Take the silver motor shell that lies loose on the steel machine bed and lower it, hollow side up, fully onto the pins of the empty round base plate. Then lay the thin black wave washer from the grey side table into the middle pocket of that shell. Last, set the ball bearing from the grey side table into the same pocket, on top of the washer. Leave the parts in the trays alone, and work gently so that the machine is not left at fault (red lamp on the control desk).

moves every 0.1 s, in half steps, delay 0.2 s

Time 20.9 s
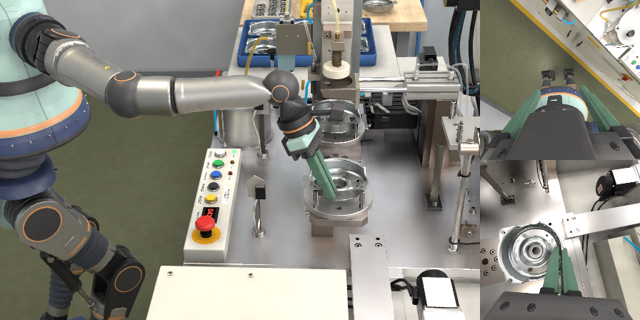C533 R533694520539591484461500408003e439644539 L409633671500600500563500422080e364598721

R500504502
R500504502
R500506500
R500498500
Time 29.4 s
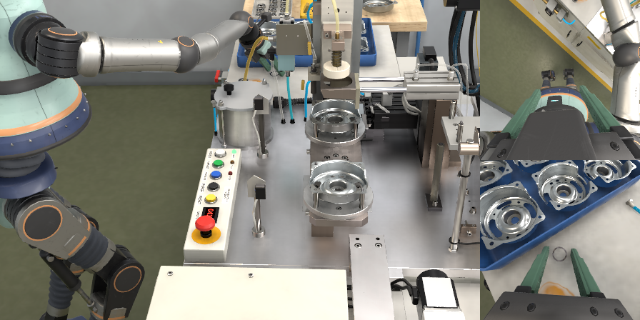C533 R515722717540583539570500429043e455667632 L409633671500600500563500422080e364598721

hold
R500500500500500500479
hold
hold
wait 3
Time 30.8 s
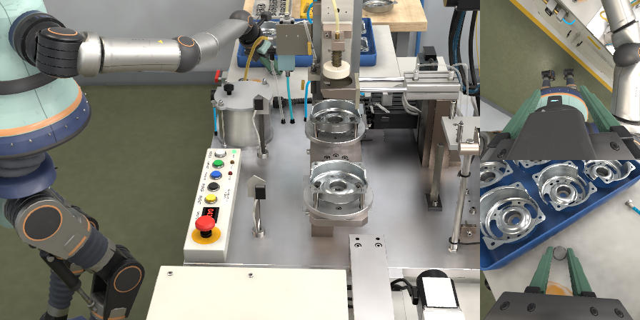C533 R514720717540583539570500429028e456667630 L409633671500600500563500422080e364598721

R475448469500502500500
R465442458500504500500
R458438446500508502500
R454438435500510502500
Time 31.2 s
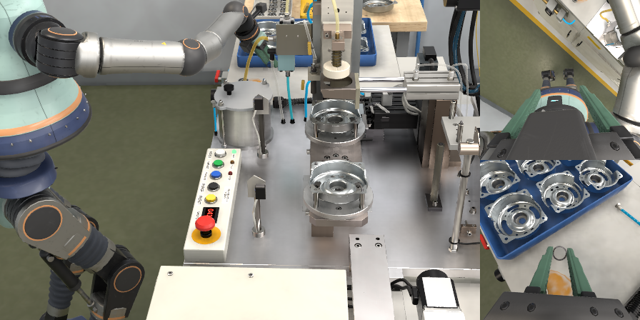C533 R510710712541583539569500428028e462665619 L409633671500600500563500422080e364598721

R449440427500512502500
R447446420500514502500
R445448416498514502500
R445450416498516502500
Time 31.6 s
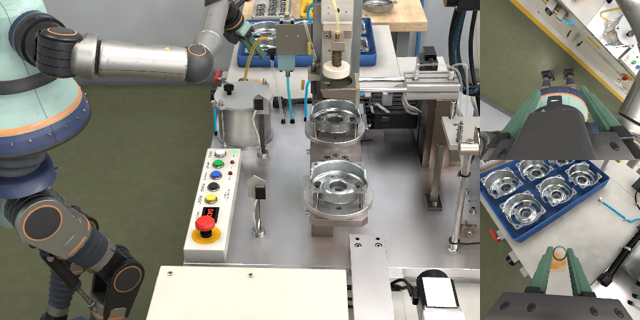C533 R500697697544582536563500423028e465662603 L409633671500600500563500422080e364598721

R446450414500516502500
R447452416500516502500
R448452414498516502500
R456456411498516502500
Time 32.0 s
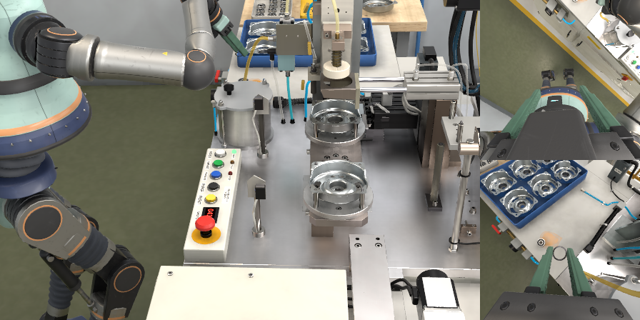C533 R488687678548582531554501416028e466658589 L409633671500600500563500422080e364598721

R467460409498518502500
R479466405500518502500
R492474401500518502500
R505482395498518502500
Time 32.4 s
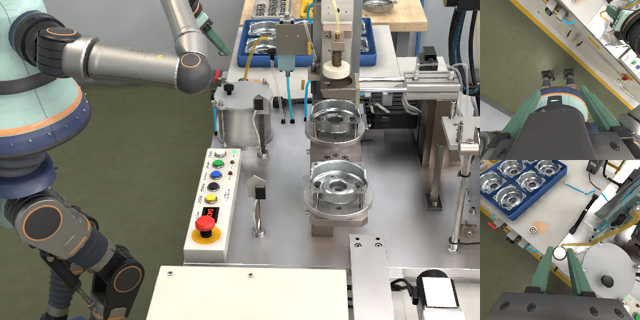C533 R479677658551582525543500410028e464654576 L409633671500600500563500422080e364598721

R516486393498518502500
R525488391500520502500
R529490389500520500500
R529492389498520500500
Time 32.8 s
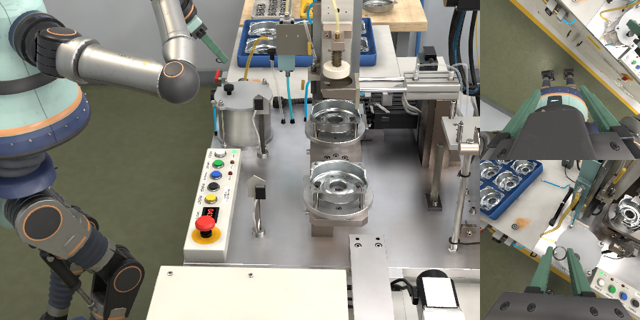C533 R481674636553583518531500405028e455649556 L409633671500600500563500422080e364598721

R529490389498520500500
R529490389500520500500
R531492390500520500500e415472441
R533496390498520500500e422482454
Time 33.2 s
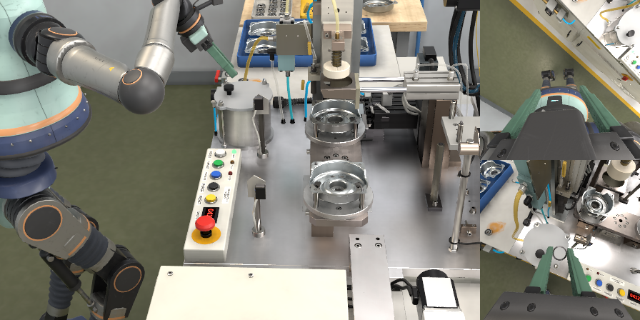C533 R487672612555583509516500401028e436641537 L409633671500600500563500422080e364598721

R538498395498520500500
R546502398498520500500
R551504403500520500500
R558508406500522498500
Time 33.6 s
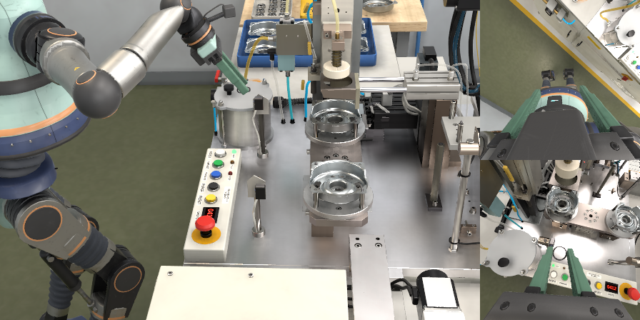C533 R495671588556583501501500400028e422637530 L409633671500600500563500422080e364598721

R566512408498522498500
R568516412498522500500e513504504
R569516414498522500500e523508508
R571516415498522498500e529510511
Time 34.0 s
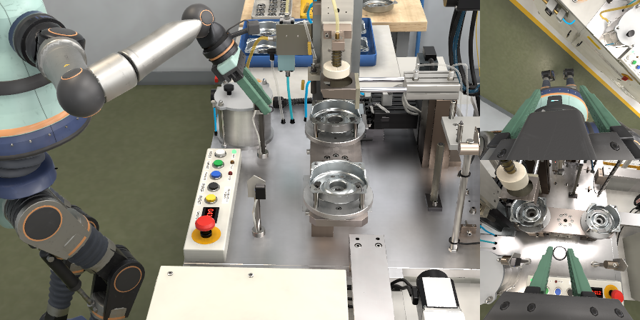C533 R508674568555583492485500401028e421636529 L409633671500600500563500422080e364598721

R573518415498522498500
R568520420498520498500
R563526425498516498500
R554532434498514498500
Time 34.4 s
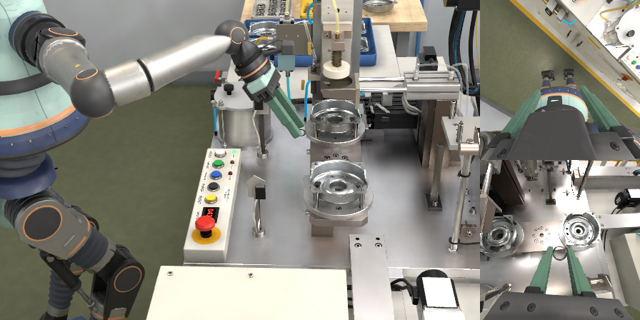C533 R524678549553583483469500405028e428639532 L409633671500600500563500422080e364598721

R546536445498512500500
R535538461
R525538474500504498500
R515534484500502498500
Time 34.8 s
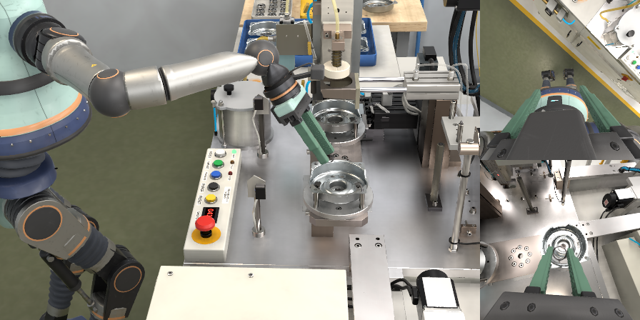C533 R535685536551583478460500408028e435641536 L409633671500600500563500422080e364598721

R507526493
R504518501
R502514500
hold
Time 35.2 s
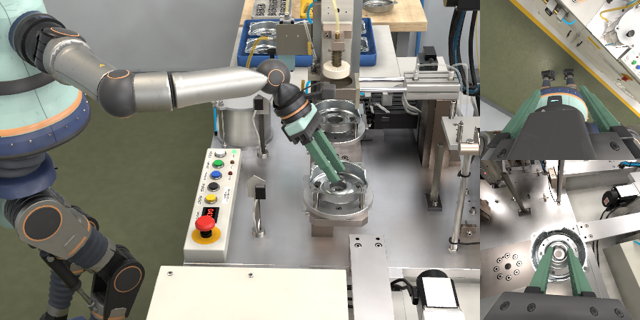C533 R538691532551583477459500409028e436642537 L409633671500600500563500422080e364598721

hold
hold
R500504502
R502510502
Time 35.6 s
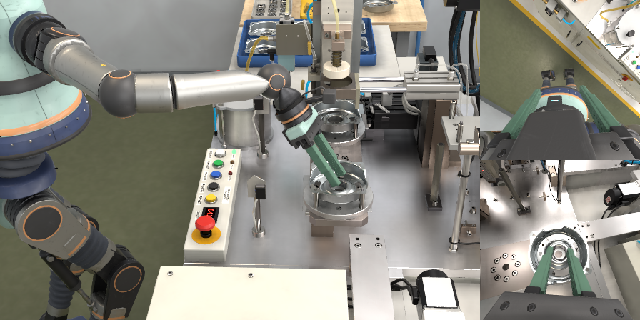C533 R538693532551583477459500409028e436642537 L409633671500600500563500422080e364598721

R502512502
R500508500
R500504500
hold
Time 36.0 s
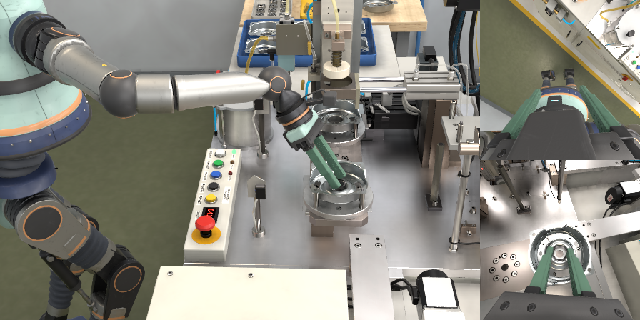C533 R538695533551583477459500409028e436642537 L409633671500600500563500422080e364598721

hold
hold
R500500498
hold
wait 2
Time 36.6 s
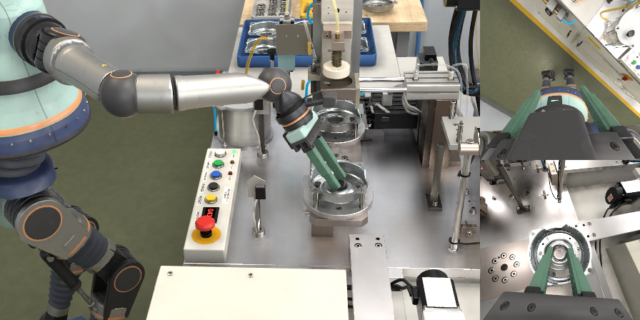C533 R538695533551583477459500409028e437642537 L409633671500600500563500422080e364598721

R500500500500500500515
R500500500500500500509
hold
hold
hold
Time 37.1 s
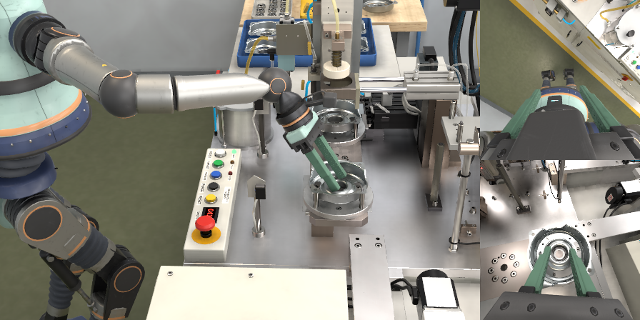C533 R538695533551583477459500409037e437642537 L409633671500600500563500422080e364598721

hold
R500494500
R500488500
R497478504
R492472509500498500500
R485466520500494502500
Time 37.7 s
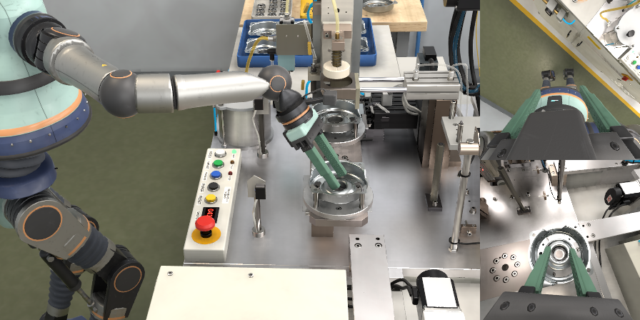C533 R538692533551583477459500409037e436642537 L409633671500600500563500422080e364598721

R474464532502492502507
R464462547502490502500
R454464559502486502500e472490483
R443468572502484502500e468492483
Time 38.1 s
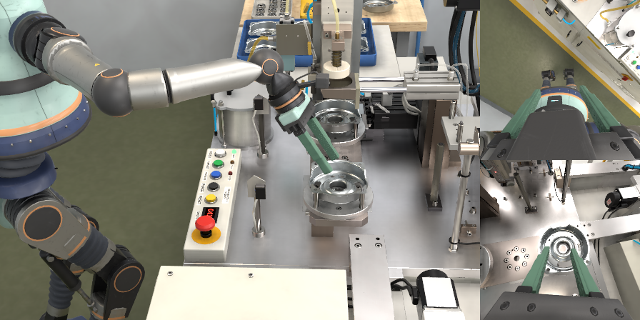C533 R533685539551583480464500407044e432639534 L409633671500600500563500422080e364598721

R436474578501482504500e465492482
R433476584501480504500e468494484
R431478586503480505500
R429480587503480505500
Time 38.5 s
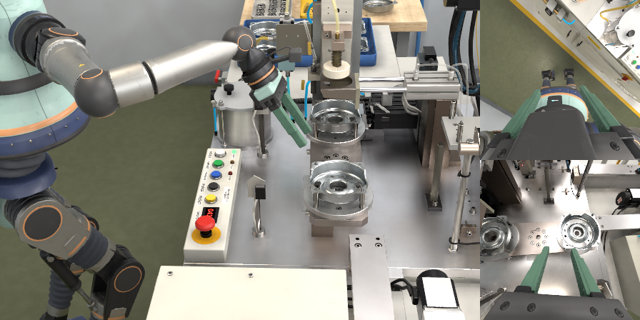C533 R519678555552584487477500403044e425638531 L409633670500600500563500422080e364598721

R429480587501480504500
R432480588501478506500
R438484591501478506500
R443488596501480504500
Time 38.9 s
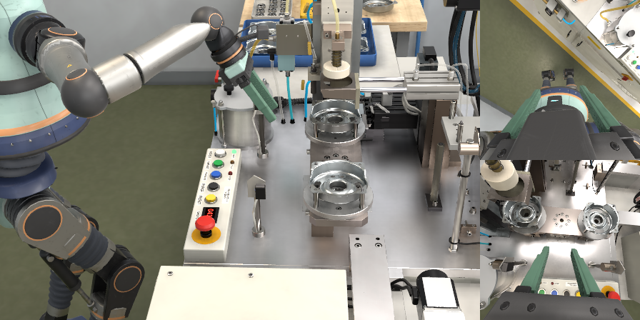C533 R504673574551586496492500400044e421637529 L409633671500600500563500422080e364598721

R449494599501480504500
R456498602501480506500
R462502605501480506500
R466506606501480504500
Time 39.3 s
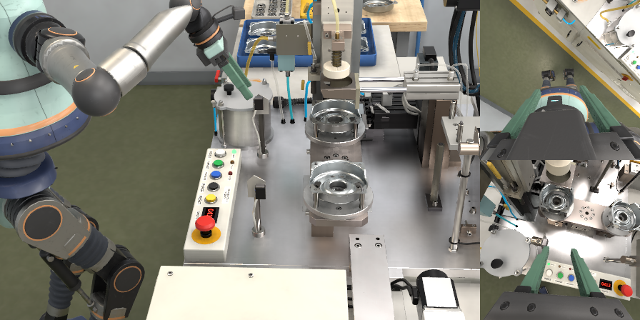C533 R492671595549587503507500400044e429638533 L408633671500600500563500422080e364598721

R470508608501480504500
R471508611499480504500
R471510611499480504500e581534585
R472510609499480504500e570524589
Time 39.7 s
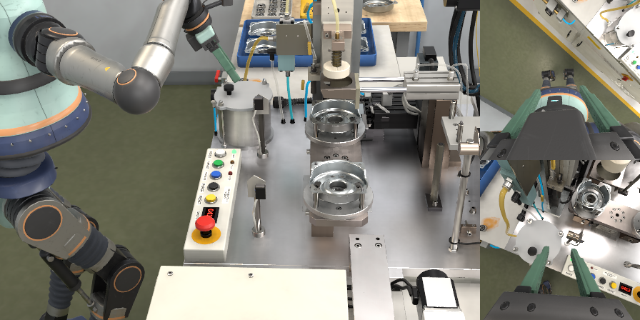C533 R485672618546588510522500403044e447646546 L409633671500600500563500422080e364598721

R472510609499480504500
R474512607499480504500
R478516606501480504500
R485524601500480502500
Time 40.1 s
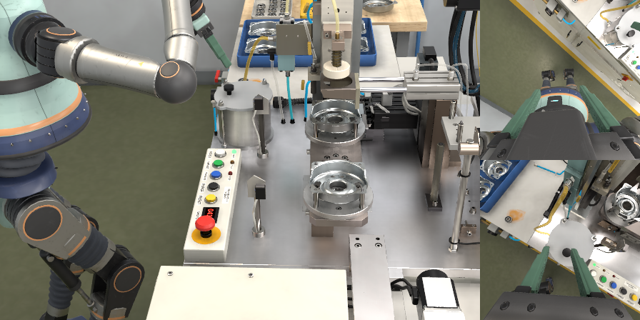C533 R480674639542590515535499406044e458650562 L409633671500600500563500422080e364598721

R492532598500478502500
R500542595499478504500
R509550593499478504500
R517558590500478502500
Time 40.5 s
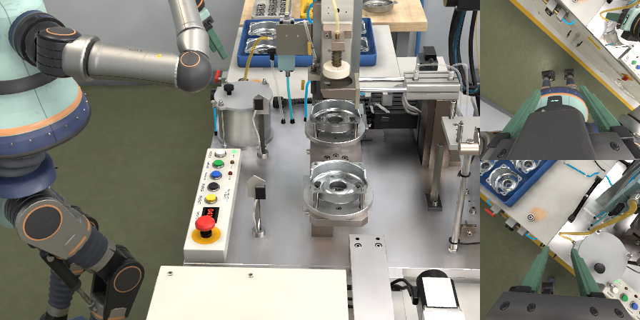C533 R477681664536591521551500414044e466656586 L409633671500600500563500422080e364598721

R522562585500478502500
R525564581500478502500
R525564579500480502500
R526564573500482500500
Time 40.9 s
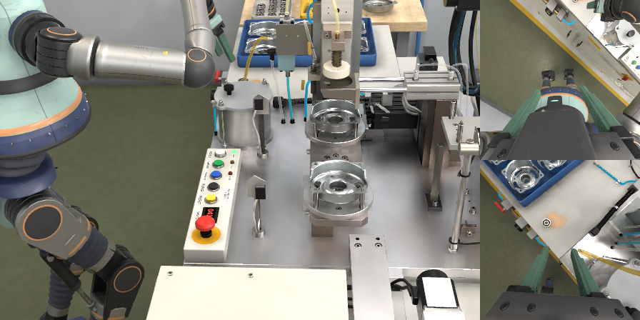C533 R482694683530592525564500423044e466661599 L409633671500600500563500422080e364598721

R526564565500486500500
R526560553500490500500
R525552543502492500500
R523540530
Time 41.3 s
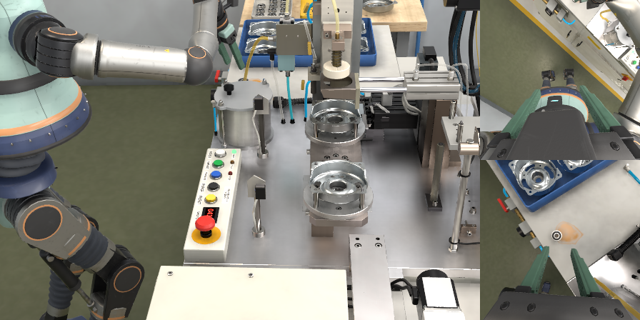C533 R487707698526593526572500431044e463665611 L409633671500600500563500422080e364598721

R519532519
R512522512500500498500
R507514507
R504506503
